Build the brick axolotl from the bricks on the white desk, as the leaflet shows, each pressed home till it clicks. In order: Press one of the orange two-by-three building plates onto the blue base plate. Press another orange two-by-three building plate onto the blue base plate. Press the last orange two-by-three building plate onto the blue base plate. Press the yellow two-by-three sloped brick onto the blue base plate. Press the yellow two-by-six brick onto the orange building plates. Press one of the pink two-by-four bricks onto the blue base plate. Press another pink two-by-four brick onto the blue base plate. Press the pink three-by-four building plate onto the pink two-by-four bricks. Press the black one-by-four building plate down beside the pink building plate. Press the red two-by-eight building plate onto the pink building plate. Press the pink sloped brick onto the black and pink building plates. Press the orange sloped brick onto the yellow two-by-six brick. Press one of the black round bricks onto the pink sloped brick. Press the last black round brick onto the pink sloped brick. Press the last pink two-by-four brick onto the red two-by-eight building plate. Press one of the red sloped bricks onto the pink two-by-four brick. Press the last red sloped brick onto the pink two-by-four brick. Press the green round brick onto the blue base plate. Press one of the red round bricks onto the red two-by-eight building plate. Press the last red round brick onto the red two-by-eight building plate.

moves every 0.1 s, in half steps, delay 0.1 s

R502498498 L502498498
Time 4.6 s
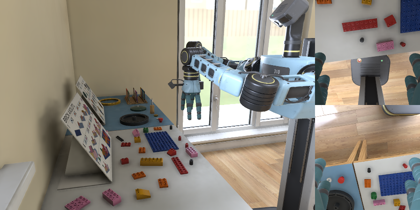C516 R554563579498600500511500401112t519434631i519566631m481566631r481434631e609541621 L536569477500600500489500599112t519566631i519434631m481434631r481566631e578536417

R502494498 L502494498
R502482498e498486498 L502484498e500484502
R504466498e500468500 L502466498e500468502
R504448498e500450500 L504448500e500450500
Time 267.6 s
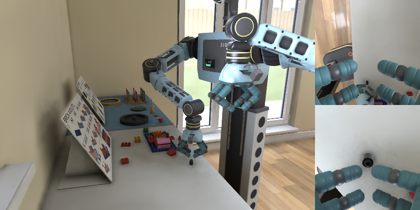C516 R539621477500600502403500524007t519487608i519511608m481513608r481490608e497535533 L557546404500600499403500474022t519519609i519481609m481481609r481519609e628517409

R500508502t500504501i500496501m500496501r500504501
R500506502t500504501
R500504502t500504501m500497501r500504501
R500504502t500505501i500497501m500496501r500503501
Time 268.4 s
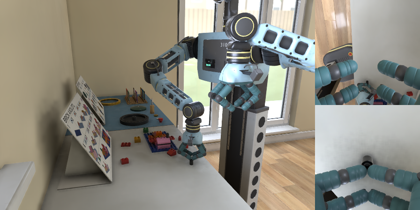C516 R539623477500600501403500524000t519491609i519508609m481508609r481494609e498535533 L557546404500600499403500474022t519519609i519481609m481481609r481519609e628517409

R500482502
R500474502r500503498
R498470502
R498468504
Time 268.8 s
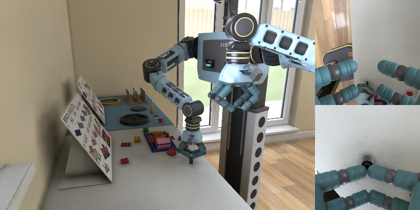C516 R538620477500600501403500524000t519492609i519508609m481508608r481495608e497533533 L557546404500600499403500474022t519519609i519481609m481481609r481519609e628517409

R498470502
R500476502
R502484502
hold
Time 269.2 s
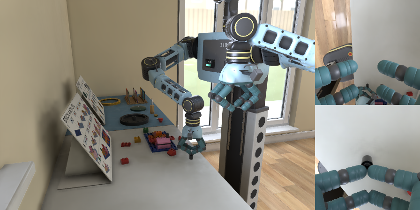C516 R538615477501600501403500524000t519492609i519508609m481507608r481495608e495531534 L557546404500600499403500474022t519519609i519481609m481481609r481519609e628517409

hold
hold
hold
R497492506
R491484511
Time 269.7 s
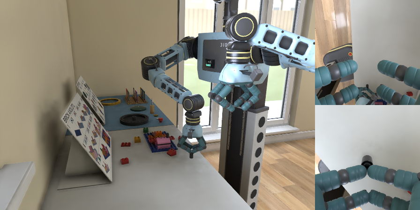C516 R538614477500600502403500524000t519492609i519508609m481507608r481495608e495531534 L557546404500600499403500474022t519519609i519481609m481481609r481519609e628517409

R480476522
R470474536
R459472549500502498500
R450470558
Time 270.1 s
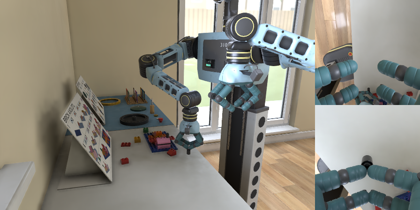C516 R534610482501600501403500524000t519492609i519508609m481507608r481495608e491528539 L557546404500600499403500474022t519519609i519481609m481481609r481519609e628517409

R441468567
R436468576500502500500
R433468580
R431466580502504500500
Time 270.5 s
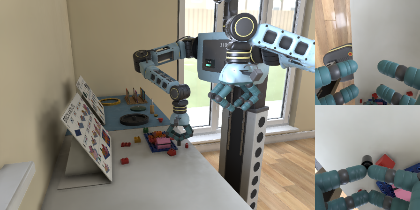C516 R524605493501600500403501525000t519492609i519508609m481507608r481495608e483523553 L557546404500600500403500474022t519519609i519481609m481481609r481519609e628517409

R430466578
R434466578
R436468576502502502500
R438472571
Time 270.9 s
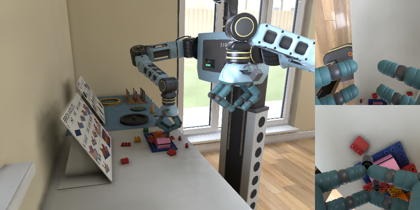C516 R512599505501600500404501526000t519492609i519508609m481507608r481495608e479517570 L557546404500600500403500474022t519519609i519481609m481481609r481519609e628517409

R445482565e501476578
R454496556502502500500e503482566
R469510542e505494542
R481522524e502500520
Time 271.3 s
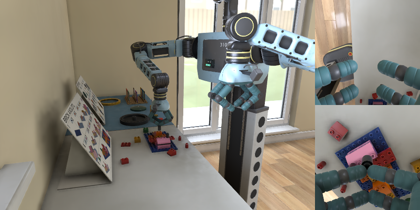C516 R504598515501600501404501527000t519492609i519508609m481507608r481495608e479514582 L557546404500600499403500474022t519519609i519481609m481481609r481519609e628516409

R491532513e502514502
R496540504e499514492
R500538502e501520488
R502534502e501518488
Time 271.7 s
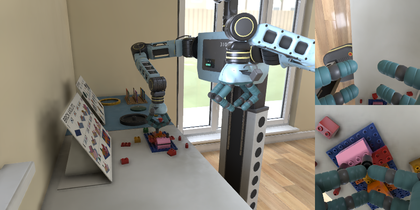C516 R503604516501600502404501528000t519492609i519508609m481507608r481495608e480516581 L557546404500600499403500474022t519519609i519481609m481481609r481519609e628517409

R502524502e501514492
R502516502e500506496
R502508502
hold
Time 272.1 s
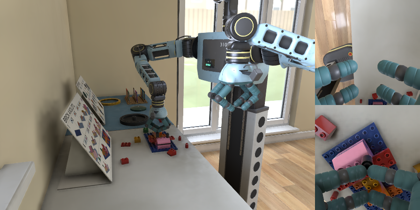C516 R503607516501600502404501528000t519492609i519508609m481507608r481495608e480518580 L557546404500600499403500474022t519519609i519481609m481481609r481519609e628517409

hold
hold
R502502502t500504498i500493496m500495497r500505497
R504504502500500502500t500505497i500492494m500494495r500506495
R504506504
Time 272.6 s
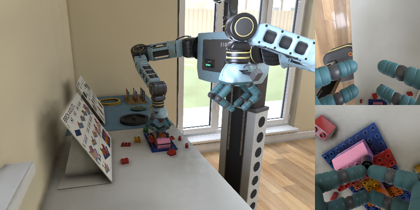C516 R503608516501600501404501528000t519492609i519508609m481507608r481495608e480518580 L557546404500600499403500474022t519519609i519481609m481481609r481519609e628517409

R504508504i500491493m500494495r500507495
R503506506m500494496
R500506504
hold
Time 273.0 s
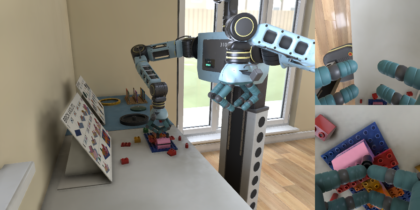C516 R503608516500600501404500528000t519492609i519508609m481507608r481496608e480518580 L557546404500600499403500474022t519519609i519481609m481481609r481519609e628517409

R498506502
R500504502
R502504502
R504504504
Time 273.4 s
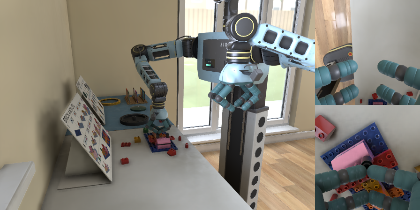C516 R503609516500600501404500528000t519492609i519507609m481507608r481496608e480518580 L557546404500600499403500474022t519519609i519481609m481481609r481519609e628517409

hold
hold
hold
hold
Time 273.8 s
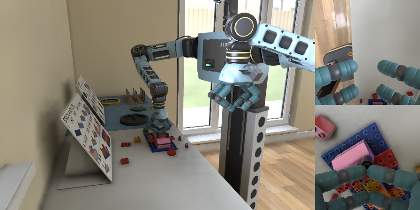C516 R503609516500600501404500528000t519492609i519507608m481507608r481496608e480518580 L557546404500600499403500474022t519519609i519481609m481481609r481519609e628517409

R502502504
R500500504
R501500506
R501502506
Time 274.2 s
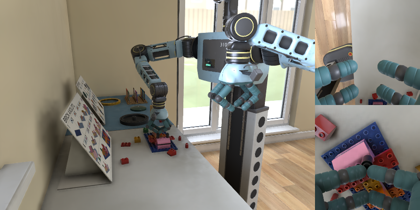C516 R503609516500600501404500528000t519491609i519507609m481507608r481496608e480518580 L557546404500600499403500474022t519519609i519481609m481481609r481519609e628517409

R502502504
hold
R500502500
hold
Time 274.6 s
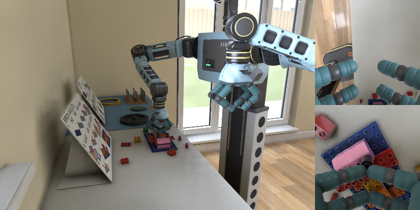C516 R504609516500600501404500528000t519491609i519507608m481507608r481496608e480518580 L557546404500600499403500474022t519519609i519481609m481481609r481519609e628517409

Rt500506496i500492495
R502502504
R502502504
hold
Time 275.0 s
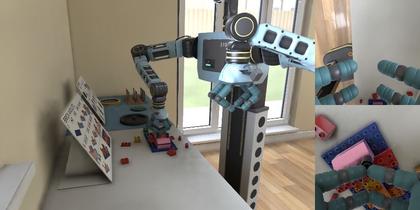C516 R503609516500600501404500528000t519492609i519508609m481507608r481496608e480518580 L557546404500600499403500474022t519519609i519481609m481481609r481519609e628517409

hold
R502498502
R502496502
R500496502504500496500
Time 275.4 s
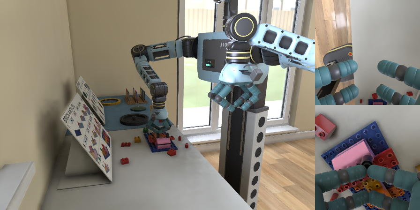C516 R504608516500600502404500528000t519492609i519508609m481507608r481496608e480518580 L557546404500600499403500474022t519519609i519481609m481481609r481519609e628517409

R500496502505500493500
R500500502505500493500
hold
R500502502
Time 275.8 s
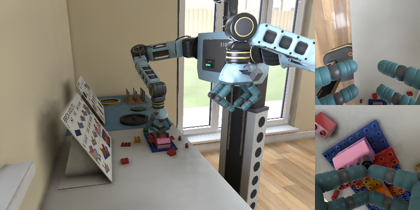C516 R504608516503600504404502528000t519492609i519508609m481507608r481496608e480518579 L557546404500600499403500474022t519519609i519481609m481481609r481519609e628517409

R500504504
R502504502
hold
R500506500
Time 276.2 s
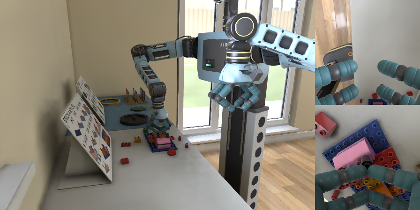C516 R504608516504600504404502527000t519492609i519508609m481507608r481496608e480518579 L557546404500600499403500474022t519519609i519481609m481481609r481519609e628517409

hold
hold
hold
R498502502
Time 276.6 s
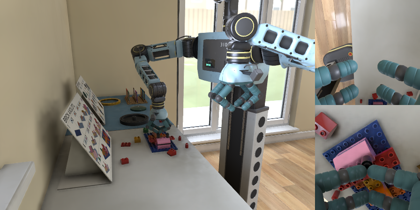C516 R504608516503600504404502527000t519492609i519508609m481507608r481496608e480518579 L557546404500600499403500474022t519519609i519481609m481481609r481519609e628517409

R498498502
R498498502498500502500
R498498504495500507500
hold
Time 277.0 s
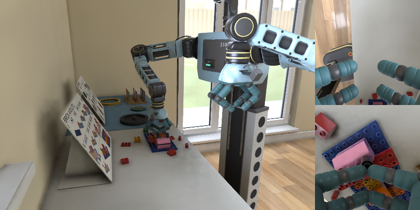C516 R503608516502600503404501527000t519492609i519508609m481507608r481496608e480518580 L556546404500600499403500474022t519519609i519481609m481481609r481519609e628517409

Rt500505497i500491493
hold
R500500502498500500500
hold
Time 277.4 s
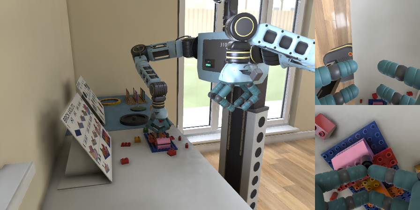C516 R503608516501600502404500527000t519492609i519508610m481507608r481496608e480518580 L557546404500600499403500474022t519519609i519481609m481481609r481519609e628517409

hold
hold
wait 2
R500502502
R500504502
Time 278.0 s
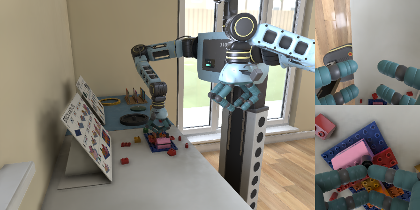C516 R503608516501600501404500527000t519492609i519508610m481507608r481496608e480518581 L557546404500600499403500474022t519519609i519481609m481481609r481519609e628517409

R502504502
hold
R504502500
hold
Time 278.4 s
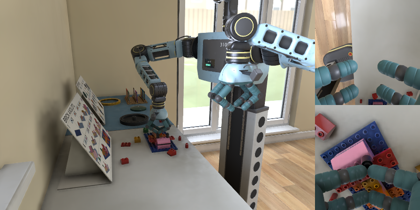C516 R503609516501600501404500527000t519492609i519508609m481507608r481496608e480519581 L557546404500600499403500474022t519519609i519481609m481481609r481519609e628517409

hold
hold
R500506502t500506496i500490492m500493495r500507495
R500512502t500507495i500488491m500491494r500509494
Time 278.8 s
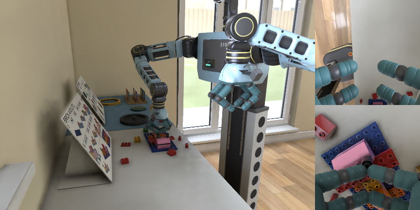C516 R503609516501600501404500527000t519492609i519508609m481507608r481496608e480519580 L557546404500600499403500474022t519519609i519481609m481481609r481519609e628517409

R500516502i500488490r500509493
R500516502
R500516504m500491493
hold
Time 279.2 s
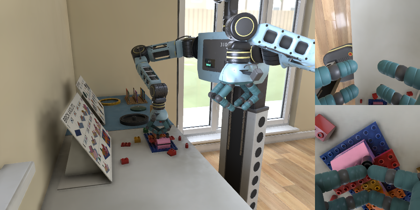C516 R503610516500600500404500527000t519492608i519508608m481507608r481496608e480519580 L557546404500600499403500474022t519519609i519481609m481481609r481519609e628517409

hold
R500514502t500507495i500489493
R502514502
hold
R502512504
hold
R500504504
R500498504
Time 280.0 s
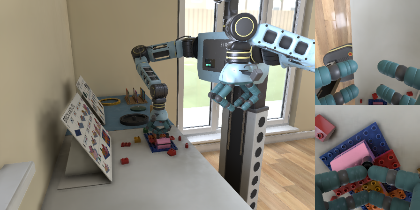C516 R503610516500600500404500527000t519492607i519508607m481507608r481496608e480520581 L557546404500600499403500474022t519519609i519481609m481481609r481519609e628517409

R500496504
R498494504
hold
R500496502
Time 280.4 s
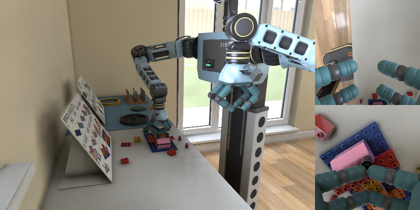C516 R503610516501600501404500527000t519491608i519508608m481507608r481496608e480519581 L557546404500600499403500474022t519519609i519481609m481481609r481519609e628517409

hold
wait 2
Rt500504497i500494496m500495497r500505497
R502498502t500500499i500500499m500499500r500499500
Rt500498500i500502500m500502500r500498500
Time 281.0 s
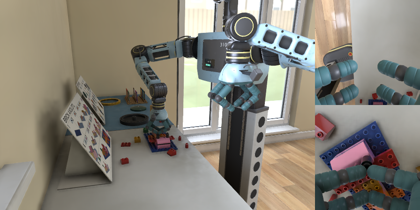C516 R503609516501600501404500527000t519491609i519508609m481507608r481495609e480519580 L557546404500600499403500474022t519519609i519481609m481481609r481519609e628517409

hold
R502496502t500499500r500499499
R500490502m500501500r500497500
R500482502t500500501
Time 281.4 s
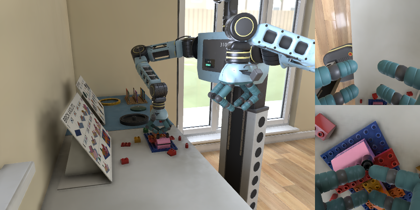C516 R503609516501600501404500527003t519490608i519509609m481509608r481493608e480519581 L557546404500600499403500474022t519519609i519481609m481481609r481519609e628517409

R500472502m500501501r500497501
R498460504500502500500t500488501i500512501m500513501r500486501
R493448509500504500500t500479506i500522507m500522507r500477507
R475444525502518500500t500472516i500533520m500532520r500467520
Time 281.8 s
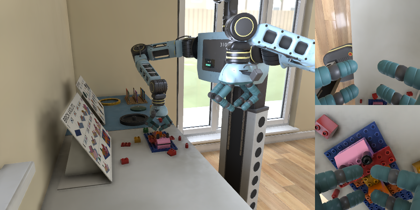C516 R503603517501600501404500528022t519480611i519518611m481519611r481481611e480516583 L557546404500600499403500474022t519519609i519481609m481481609r481519609e628517409

R453450548504538498500t500469520i500531520m500530520r500470520
R431464564506562497500e518474574
R418484576507580495500i500515506m500515506r500486506
R414500578507590495500t500495501i500508502m500508502r500492502
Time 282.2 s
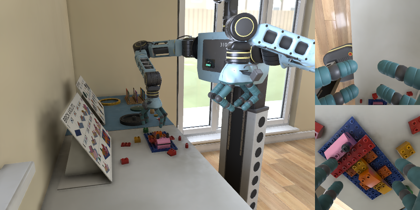C516 R493596526503600503416501555083t519449631i519549630m481548630r481452630e482512595 L557546404500600499403500474022t519519609i519481609m481481609r481519609e628517409

R416508574507596493500
R417512570507596493500i500501500
R419514564507598491500
R420514561505598491500
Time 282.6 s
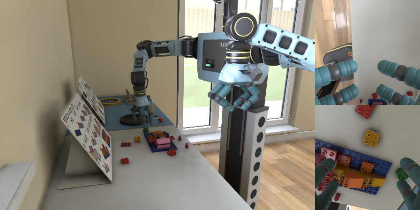C516 R479598537509600503458501591090t519447631i519553631m481553631r481447631e487512605 L557546404500600499403500474022t519519609i519481609m481481609r481519609e628517409

R422512557503598492500
R424510555501596492500
R421508551501596492500e510500515
R419506549499596492500e507498511
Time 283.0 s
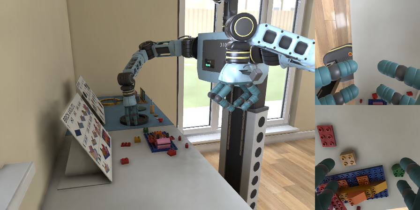C516 R466600547516599497513501599089t519447631i519553631m481553631r481447631e490513610 L557546404500600499403500474022t519519609i519481609m481481609r481519609e628517409

R415506546497596492500e505496507
R410504544497596494500
R404502539495598494500
R397500532495598494500
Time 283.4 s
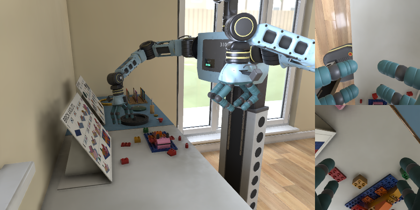C516 R451601554516598487564500577089t519447631i519553631m481553631r481447631e490513610 L556546404500600499403500474022t519519609i519481609m481481609r481519609e628517409

R388500521494598497500
R386502505494592497500
R392510486492582499500
R412520474494564501500
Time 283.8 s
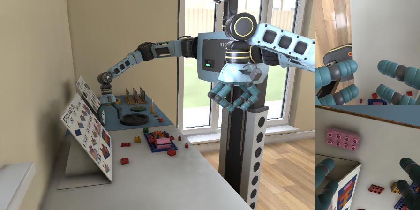C516 R433602555509597476594499533089t519447631i519553631m481553631r481447631e486516604 L556546404500600499403500474022t519519609i519481609m481481609r481519609e628517409

R441534475496542502500
R468534482
hold
R498510496
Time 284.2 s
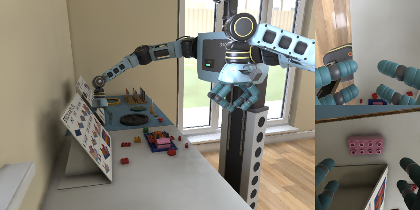C516 R425607552505596473599500515089t519447631i519553631m481553631r481447631e484520596 L556546404500600499403500474022t519519609i519481609m481481609r481519609e628516409

R502502500500500502500
hold
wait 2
Rt500498501i500502500m500502500r500498500
Rt500494501i500507501m500506501r500494501
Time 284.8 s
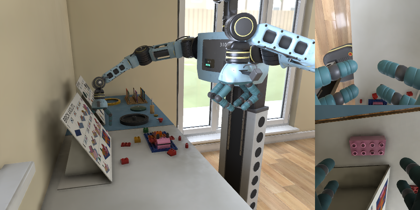C516 R425607551504596473599500515090t519446631i519553631m481553631r481447631e484520596 L556546404500600499403500474022t519519609i519481609m481481609r481519609e628517409

Rt500490500i500511500m500511500r500490500
Rt500490500i500511500m500511500r500489500
hold
Rt500497500
